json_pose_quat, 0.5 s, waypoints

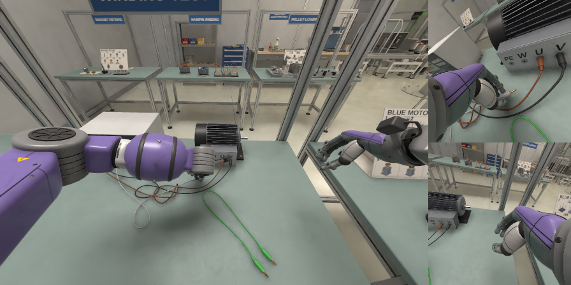R 434 -278 242, 13 35 -93, 94 -34 0, 23, tips 15 28 124, 24 66 125, 6 66 125, -10 40 66. L 513 84 48, 1 -5 -100, -84 -55 2, 6, tips 15 -36 124, 24 -58 125, 6 -56 125, -10 -42 57. Base. Camera 152 5 523, 78 4 -63, 5 -100 0
{"right": {"position": [0.434, -0.278, 0.242], "rotation": [0.108, -0.805, -0.562, -0.156], "gripper": 0.023, "thumb": [0.015, 0.028, 0.124], "index": [0.024, 0.066, 0.125], "middle": [0.006, 0.066, 0.125], "ring": [-0.010, 0.040, 0.066]}, "left": {"position": [0.513, 0.084, 0.048], "rotation": [0.022, 0.879, -0.475, 0.017], "gripper": 0.006, "thumb": [0.015, -0.036, 0.124], "index": [0.024, -0.058, 0.125], "middle": [0.006, -0.056, 0.125], "ring": [-0.010, -0.042, 0.057]}, "base": [0.000, 0.000, 0.000]}

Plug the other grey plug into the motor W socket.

{"left": {"position": [0.509, 0.061, 0.078], "rotation": [0.136, 0.966, -0.220, -0.015], "gripper": 0.000, "thumb": [0.016, -0.048, 0.120], "index": [0.023, -0.052, 0.123], "middle": [0.006, -0.051, 0.122], "ring": [-0.010, -0.042, 0.056]}}
